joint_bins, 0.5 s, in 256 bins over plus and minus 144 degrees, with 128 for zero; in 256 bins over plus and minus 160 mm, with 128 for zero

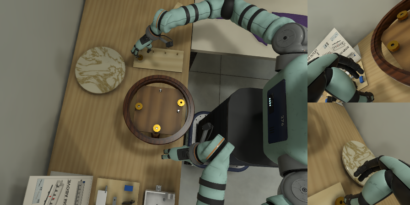R joints 42 54 -29 91 81 -73 24, 570 -277 908, 0 1 -100, 90 44 0, 39, tips 12 14 104, 20 65 106, 5 65 105. L joints 75 61 -57 140 107 -136 152, 398 157 1036, 0 0 -100, -97 -25 0, 39, tips 12 -14 104, 20 -65 105, 5 -65 105. Torso joints 265. Base. Camera 484 191 1841, 1 -25 -97, -99 -11 2

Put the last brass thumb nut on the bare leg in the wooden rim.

126 123 127 118 118 136 129 123 128 128 128 128 128 128 128 128 128 128 128 128 128 128 128 128 126 128 128 128 128 128 128 128 128 128 128 128 128 128
